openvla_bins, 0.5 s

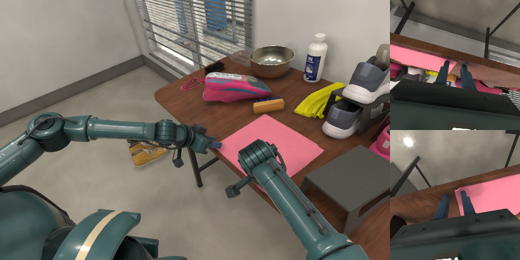R 208 161 622, 40 50 76, -56 -52 64, 28. L 68 42 787, 72 16 68, -55 -45 70, 28. Camera 579, -16 -73 -66

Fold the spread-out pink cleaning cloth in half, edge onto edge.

125 126 130 128 126 128 27 128 130 125 127 129 130 27
